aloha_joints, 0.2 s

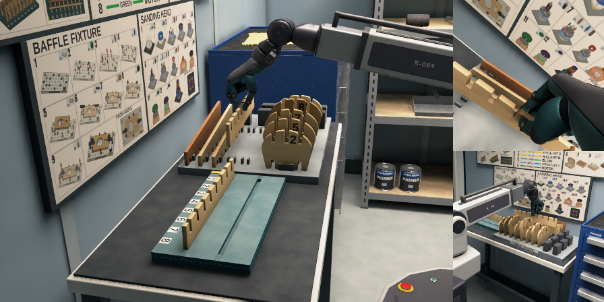R joints 10 101 81 2 -64 -4, 704 -89 149, 0 0 -100, 99 -11 0, 4, tips 15 38 122, 23 57 122, 6 58 122, -8 29 65, -17 31 57. Torso joints 480. Base. Camera 536 1203 518, 15 -92 -36, -99 -15 -4
[0.168, 1.760, 0.081, 0.042, -1.120, -0.067, 0.04, 0.015, 0.038, 0.122, 0.023, 0.057, 0.122, 0.006, 0.058, 0.122, -0.008, 0.029, 0.065, -0.017, 0.031, 0.057, 0.480, 0.000, 0.000, 0.000]

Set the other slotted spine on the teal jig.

[0.111, 1.778, 0.075, 0.004, -1.137, -0.004, 0.00, 0.018, 0.058, 0.113, 0.022, 0.048, 0.119, 0.005, 0.049, 0.118, -0.008, 0.029, 0.064, -0.016, 0.031, 0.058, 0.480, 0.000, 0.000, 0.000]
